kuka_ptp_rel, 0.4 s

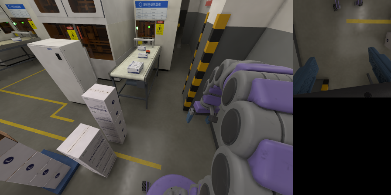R joints 21 0 -2 25 5 26 -22, 378 -119 430, 0 1 -100, 0 100 1, 94. Torso joints 206. Base. Head 3 42. Camera 56 143 881, 74 4 -68, 5 -100 0

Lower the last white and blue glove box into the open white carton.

SET_base({forward 129.5, left -33.8, turn_left 4.08})
